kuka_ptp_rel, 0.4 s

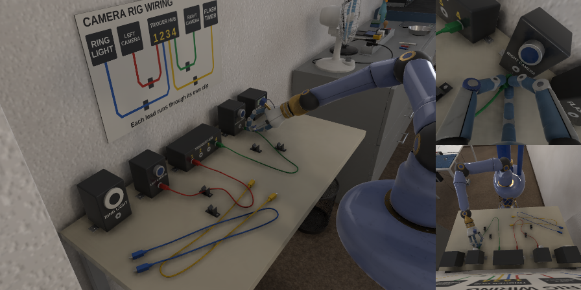R joints 72 78 58 90 5 8 10, 675 -221 818, 80 29 -53, 29 -95 -8, 8, tips 0 -13 144, 8 4 142, -11 8 145. Torso joints 501. Base. Camera 72 730 1456, 53 -66 -54, -80 -60 -5

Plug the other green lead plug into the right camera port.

PTP_REL {A1 0.17, A2 2.79, A3 2.01, A4 -1.03, A5 -0.59, A6 -1.30, A7 -1.46}
GRIP(0.0)
